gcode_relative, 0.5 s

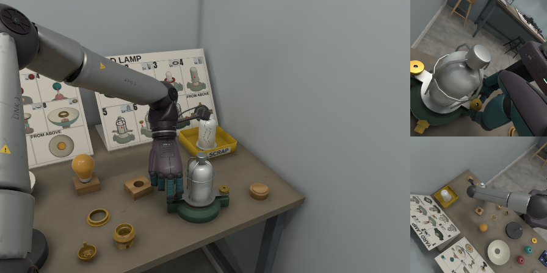R 485 44 58, 0 0 -100, -76 -65 0, 17, tips 13 29 124, 24 60 125, 4 61 125, -10 43 56, -22 42 51. Camera 6 -278 558, 77 39 -50, 48 -87 6

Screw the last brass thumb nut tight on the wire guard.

G91 G1 X0.1 Y0.3 Z-1.0 A0.1 B0.0 C-2.8 S1.6
M100 (thumb) 1.2 0.2 -1.0
